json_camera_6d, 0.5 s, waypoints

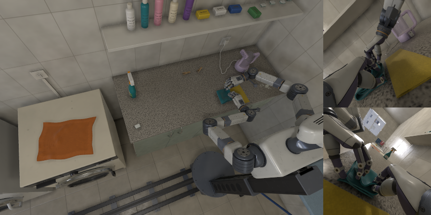R 545 -157 1417, -50 49 72, -81 5 -59, 1, tips 16 37 126, 22 53 127, 4 51 126, -13 47 122, -28 48 110. L 580 -74 1394, -24 -15 96, 19 96 19, 28, tips 25 -38 125, 21 -76 126, 4 -86 126, -12 -86 122, -27 -88 109. Base. Camera 1196, 10 -42 -90
{"right": {"position": [0.545, -0.157, 1.417], "rotation": [0.324, 0.869, -0.374, -0.806, 0.046, -0.590], "gripper": 0.001, "thumb": [0.016, 0.037, 0.126], "index": [0.022, 0.053, 0.127], "middle": [0.004, 0.051, 0.126], "ring": [-0.013, 0.047, 0.122], "little": [-0.028, 0.048, 0.110]}, "left": {"position": [0.580, -0.074, 1.394], "rotation": [0.952, -0.229, 0.205, 0.190, 0.963, 0.193], "gripper": 0.028, "thumb": [0.025, -0.038, 0.125], "index": [0.021, -0.076, 0.126], "middle": [0.004, -0.086, 0.126], "ring": [-0.012, -0.086, 0.122], "little": [-0.027, -0.088, 0.109]}, "base": [0.000, 0.000, 0.000]}

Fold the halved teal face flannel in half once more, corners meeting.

{"right": {"position": [0.545, -0.157, 1.418], "rotation": [0.324, 0.869, -0.374, -0.806, 0.047, -0.590], "gripper": 0.000, "thumb": [0.019, 0.075, 0.107], "index": [0.019, 0.031, 0.117], "middle": [0.005, 0.042, 0.121], "ring": [-0.013, 0.047, 0.122], "little": [-0.028, 0.048, 0.110]}, "left": {"position": [0.582, -0.071, 1.389], "rotation": [0.952, -0.229, 0.206, 0.190, 0.963, 0.194], "gripper": 0.029, "thumb": [0.025, -0.038, 0.125], "index": [0.021, -0.077, 0.126], "middle": [0.004, -0.086, 0.125], "ring": [-0.012, -0.087, 0.122], "little": [-0.027, -0.088, 0.109]}, "base": [0.000, 0.000, 0.000]}
